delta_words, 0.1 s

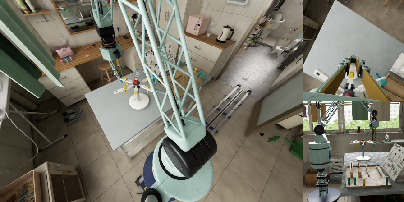R -273 543 701, 1 100 0, 48 0 88, 19. Base. Camera 1643, 0 79 61, 100 0 0

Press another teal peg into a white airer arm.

R down 2 tipaway 0 close 19 B500500500
